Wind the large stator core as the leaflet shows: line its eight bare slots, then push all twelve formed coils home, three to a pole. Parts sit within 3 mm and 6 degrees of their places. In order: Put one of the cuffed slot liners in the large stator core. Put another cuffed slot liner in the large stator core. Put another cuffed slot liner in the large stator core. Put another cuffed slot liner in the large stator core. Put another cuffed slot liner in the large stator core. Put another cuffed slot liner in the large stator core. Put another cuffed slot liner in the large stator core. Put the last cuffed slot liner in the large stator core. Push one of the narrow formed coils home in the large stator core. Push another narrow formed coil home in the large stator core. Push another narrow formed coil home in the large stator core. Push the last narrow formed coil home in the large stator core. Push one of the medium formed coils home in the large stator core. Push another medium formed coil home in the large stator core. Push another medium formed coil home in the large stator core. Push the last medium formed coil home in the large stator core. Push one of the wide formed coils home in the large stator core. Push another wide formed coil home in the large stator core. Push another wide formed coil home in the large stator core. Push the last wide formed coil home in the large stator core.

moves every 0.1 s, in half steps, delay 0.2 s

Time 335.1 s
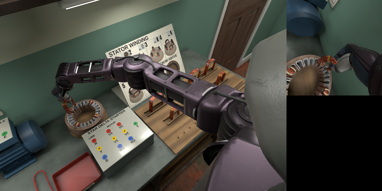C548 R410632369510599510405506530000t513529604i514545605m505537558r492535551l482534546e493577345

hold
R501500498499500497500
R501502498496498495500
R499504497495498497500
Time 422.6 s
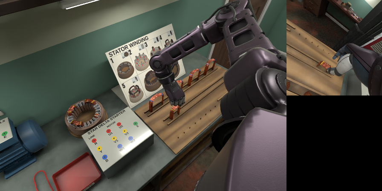C548 R528636363505599516558510419019t512517604i513562606m505537562r492534555l482533550e561550363

Re438452483
Re443452482
Re440452483
Re440452483
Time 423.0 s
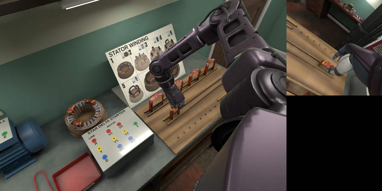C548 R529639363506599516559510420019t512517604i513562605m505537562r492534555l482533550e558550364

Re440452483
hold
hold
hold
hold
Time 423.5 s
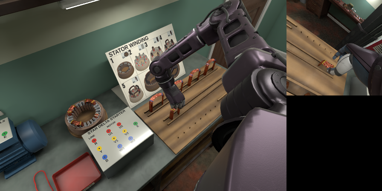C548 R529640363506599516559510420019t512517604i513562606m505537562r492534555l482533550e558550364

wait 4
R498506499500498500500
R497514501e490508501
R496520500500498500500
R498524499
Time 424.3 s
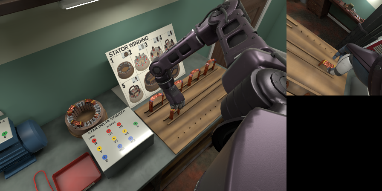C548 R529641363505599516560510421019t512517604i513562606m505537562r492534555l482533550e557550364

R498526499e485512502
R499524497
R499518497
R499512497e496510500
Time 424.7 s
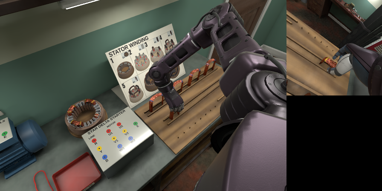C548 R528646363505599516560510421019t512517604i513562606m505537562r492534555l482533550e553552364

hold
hold
R498498499
Rt500505500i500495500
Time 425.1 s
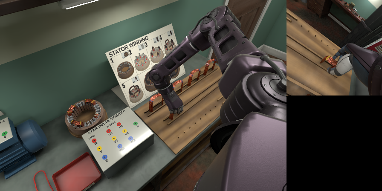C548 R528649363505599516560510421019t512517604i513562606m505537562r492534555l482533550e552554364

hold
Rt500505500i500494500
Rt500504500i500494500
Rt500504500i500494500
Rt500504500i500494500
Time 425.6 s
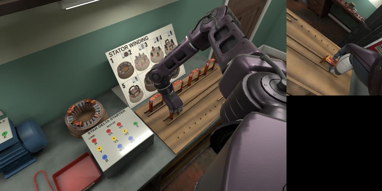C548 R528649363505599516560510421012t513522604i513557606m505537562r492534555l482533550e552554364

Rt500504500i500494500
Rt500504500i501494500
Rt500504500i501494500
Rt500504500i501494499
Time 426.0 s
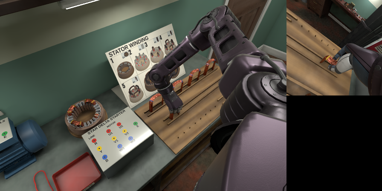C548 R528649363505599516560510421005t513526604i513550606m505537562r492534555l482533550e552554364

Rt500503499l500500499
Rt501505498i501494497m500500498r500500498l500500498
Ri501496498m500500497
Rr500500498l500500498
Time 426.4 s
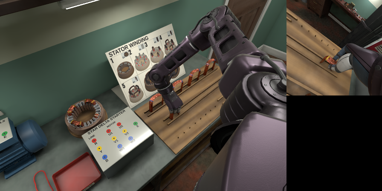C548 R528649363505599516560510421002t513527605i514546606m505537562r492534555l482533550e552554364

Rm500500497r500500498l500500498
hold
hold
hold
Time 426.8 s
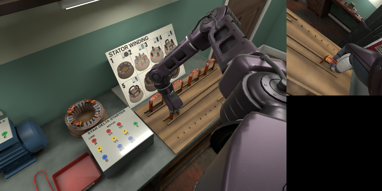C548 R528649363505599516560510421000t513529604i514545605m505537559r492533553l482533548e552554364

Ri500497499r500501499l500501499
hold
hold
hold
hold
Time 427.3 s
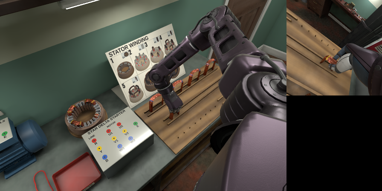C548 R528649363505599516560510421000t513529604i514545605m505537558r492534551l482534546e552554364

hold
R499482497
R500464496e536500494
R500456496500506500500
R502456497500514500500
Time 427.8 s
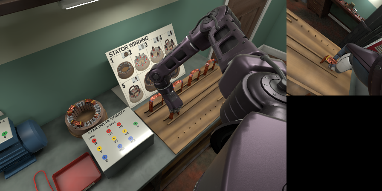C548 R528648363505599516560510421000t513529604i514545605m505537558r492534551l482534546e553554364

R499468497500522500500
R498482496501526498500e522508495
R495490497501530498500
R495492497502530501500
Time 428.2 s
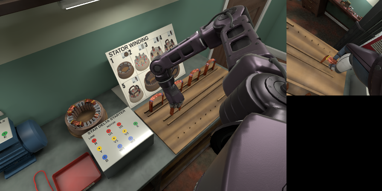C548 R528639363506599515553510416000t513529604i514545605m505537558r492534551l482534546e561554363

R495492497502530501500
R496492495500530500500
R495490497500530500500
R494490499500530500500
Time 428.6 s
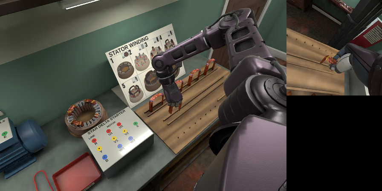C548 R527637363509598515533511406000t513529604i514545605m505537558r492534551l482534546e565555362

R492490498500530500500
R490490497499530502500
R490490497497530501500e508494498
R492490498498530499500
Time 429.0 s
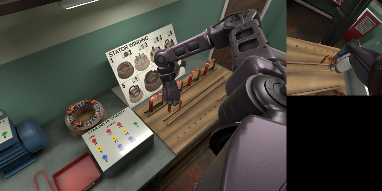C548 R526636363513598512512511401000t513529604i514545605m505537558r492534551l482534546e568556361

R491490499498530499500
R492492498499530502500
R492490498499530502500
R492490498498530499500
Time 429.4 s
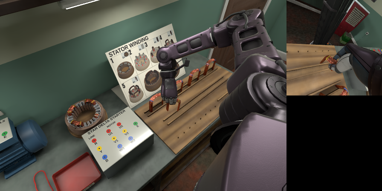C548 R525634363515599508490509401000t513529604i514545605m505537558r492534551l482534546e570555360

R492490498498530499500
R489488498497530501500
R478486498499530502500
R469484498499530502500
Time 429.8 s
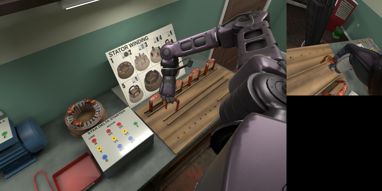C548 R523632363516599503468508406000t513529604i514545605m505537558r492534551l482534546e574556358

R463480499499530502500
R466482498499528502500
R478488498499518502500
hold
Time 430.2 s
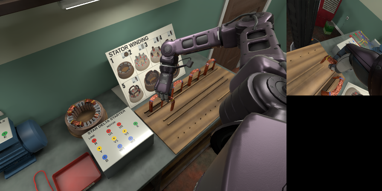C548 R519629363515599499450507413000t513529604i514545605m505537558r492534551l482534546e575556358

hold
hold
R485492498500512500500
R471484499498524499500
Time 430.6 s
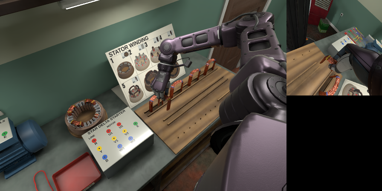C548 R515627363514599497441506419000t513529604i514545605m505537558r492534551l482534546e575556358

R463482499497530501500
R463482499499530502500
R459484499499530502500
R453486497499530502500
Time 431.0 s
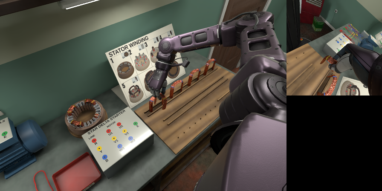C548 R511625363514599494431505428000t513529604i514545605m505537558r492534551l482534546e574556358

R446490496499530502500
R440494494501530503500
R438494495500530504500
R438494495498530503500
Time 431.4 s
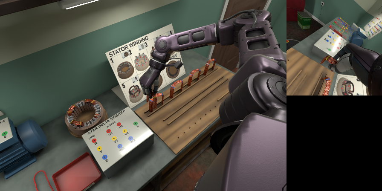C548 R501622363511599490416504445000t513529604i514545605m505537558r492534551l482534546e572555359

R439492493498530503500
R439492493501532503500
R436492494501530503500
R433494495501530503500
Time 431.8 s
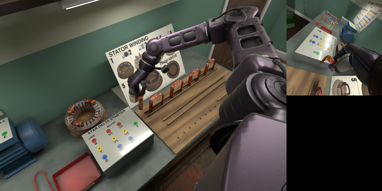C548 R488622362507599487406502465000t513529604i514545605m505537558r492534551l482534546e565553362

R427496493500530500500e450498510
R422498493500530500500
R420498496502530501500
R423498496502530501500
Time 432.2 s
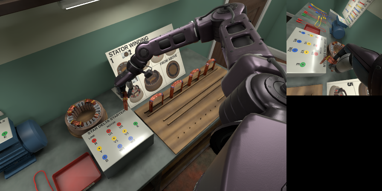C548 R474621361503599486401501486000t513529604i514545605m505537558r492534551l482534546e556552364

R424504494500530500500e431500503
R424510494499528497500
R426520495498526492500
R428528496497522489500
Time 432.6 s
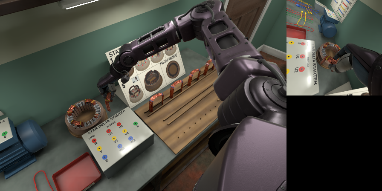C548 R457621361500599486400501508000t513529604i514545605m505537558r492534551l482534546e541550365

R441536497498518492500
R460540497499512495500
R482536499499506497500
R496530500501502498500
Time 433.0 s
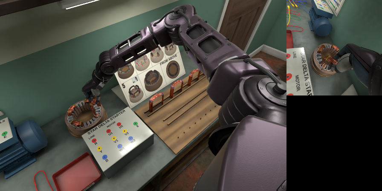C548 R443627360504598483403508523000t513529604i514545605m505537558r492534551l482534546e523552363

R502516501
R501504498
hold
hold
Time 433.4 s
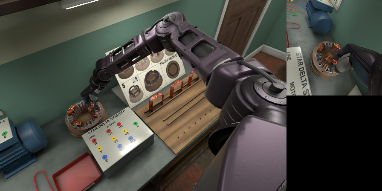C548 R440633360506598483404510526000t513529604i514545605m505537558r492534551l482534546e519556361

hold
hold
hold
hold
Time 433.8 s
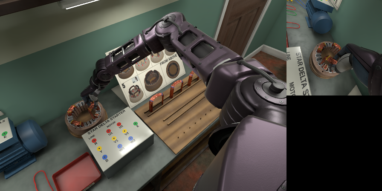C548 R440633360505598483404510526000t513529604i514545605m505537558r492534551l482534546e519556361

hold
hold
hold
hold
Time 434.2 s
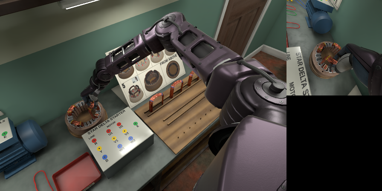C548 R440633360505598483404510526000t513529604i514545605m505537558r492534551l482534546e519556361

hold
R502500497499502502500
R502500497499502506500
R502500497499502506500
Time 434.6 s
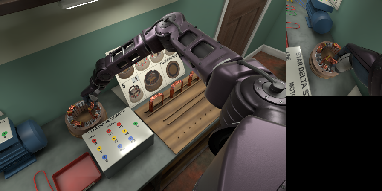C548 R440633360505598483404510526000t513529604i514545605m505537558r492534551l482534546e519556361

R502500497499502506500
R502502497
R502504497
hold
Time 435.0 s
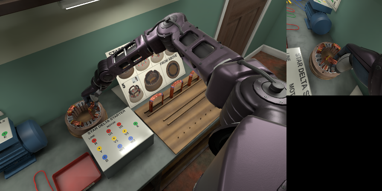C548 R440634360501598481404506528000t513529604i514545605m505537558r492534551l482534546e520556362

hold
hold
hold
hold
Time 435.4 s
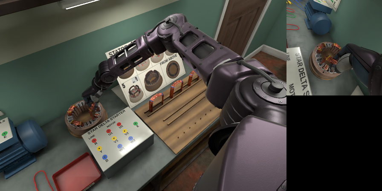C548 R440635360501598481404506528000t513529604i514545605m505537558r492534551l482534546e520557362

R503498495
hold
hold
hold
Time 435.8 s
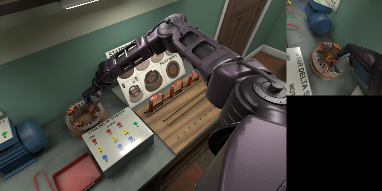C548 R441635360501598481404506528000t513529604i514545605m505537558r492534551l482534546e520557362

hold
R499498497
hold
hold
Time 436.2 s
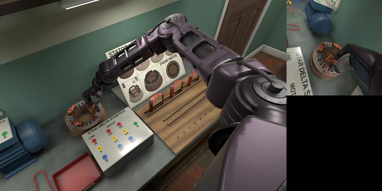C548 R441635360501598481404506528000t513529604i514545605m505537558r492534551l482534546e520557362

hold
hold
hold
R499498497
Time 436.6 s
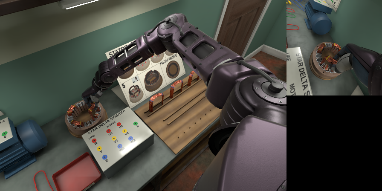C548 R441635360501598481404506528000t513529604i514545605m505537558r492534551l482534546e520557362

R498498499
hold
R501500498
hold
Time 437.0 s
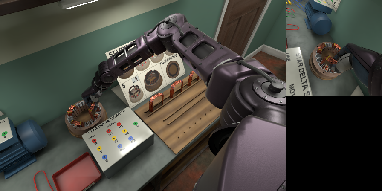C548 R440635360501598481404506528000t513529604i514545605m505537558r492534551l482534546e520557362

R501500498
R499502497
R500502496
R500502496
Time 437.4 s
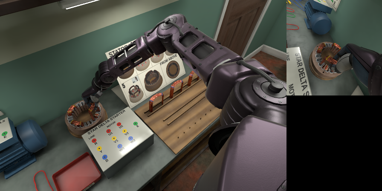C548 R440635360501598481404506528000t513529604i514545605m505537558r492534551l482534546e520557362

R502502497
R501504498
R501504498
R501504498
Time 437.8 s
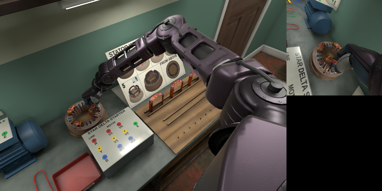C548 R440636360501598481404506528000t513529604i514545605m505537558r492534551l482534546e520558362

R502504497499500502500
hold
hold
hold
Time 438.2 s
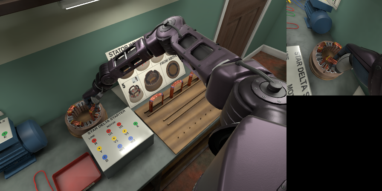C548 R440637360500598481404506528000t513529604i514545605m505537558r492534551l482534546e519559361

hold
hold
hold
hold
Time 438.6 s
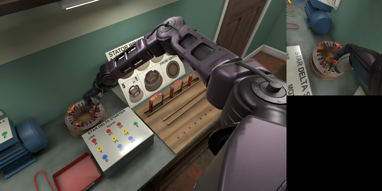C548 R440637360500598481404505528000t513529604i514545605m505537558r492534551l482534546e520559361

hold
R501498498
R500498500
hold
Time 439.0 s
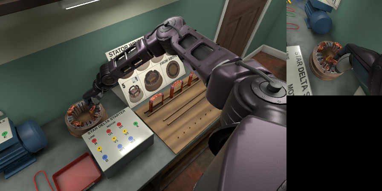C548 R440637360500598481404505528000t513529604i514545605m505537558r492534551l482534546e520559361

R499500497
R500502496
R500504496502500501500
R502506497
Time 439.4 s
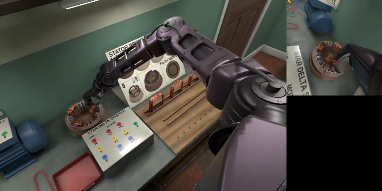C548 R440637360500598481404505528000t513529604i514545605m505537558r492534551l482534546e519559361

R502508497502500501500
R502510497
R502510497502500501500
R502510497
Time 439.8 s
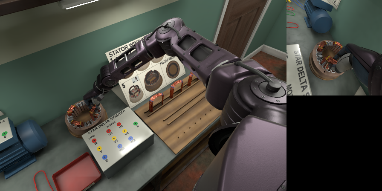C548 R440639360499598482404505528000t513529604i514545605m505537558r492534551l482534546e519560361

R501510498
R501508498
R501506498
hold
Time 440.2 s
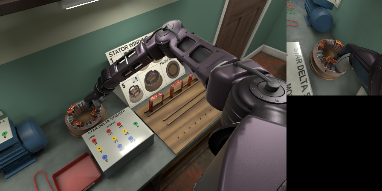C548 R440642360499598482404504528000t513529604i514545605m505537558r492534551l482534546e519561361

hold
hold
hold
hold
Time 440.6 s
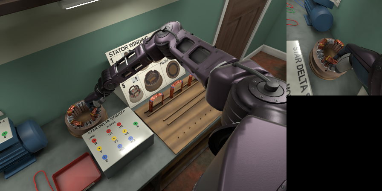C548 R440643360499598482404504528000t513529604i514545605m505537558r492534551l482534546e518562361

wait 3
Rt500502500i500499500
Rt500501500i500499500
Rt500498500i500502500
Rt500496500i500503500
Rt500490500i499512500m500500501r500500501l500500501
Rt500488500i499515499m500500502r500500502l500499502
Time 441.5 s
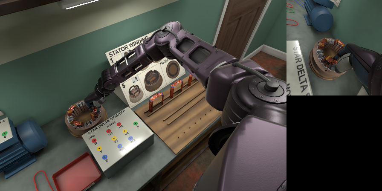C548 R440643360499598482404504528002t513527604i514547605m505537558r492534551l482534546e518562361

Rt500489500i499514499m500499503r500499502
Rt500498500i500506500m500499503r500499502l501499502
Rt500502500i500500501m500500503r500500502l501499502
Rt500504500i500497500r500500502l500500501
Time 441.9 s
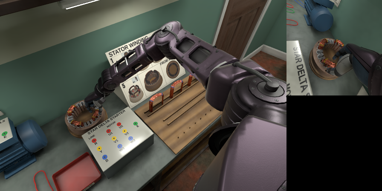C548 R440643360499598482404504528021t513515604i513562605m505536560r492534553l482533548e518562361

Rl500500501
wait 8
R502494497
R502492497t500503500i500497500
R501490498t500504500
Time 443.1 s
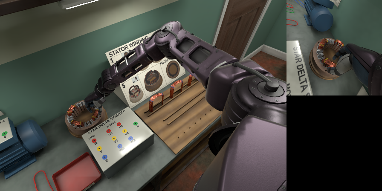C548 R440643360499598482404504528017t513519604i513560605m505536562r492534555l482533550e518562361

R501492498t500503500
Rt500504499i500497499
Rt499500500i500499500
Rt500504499i500497500m500500499
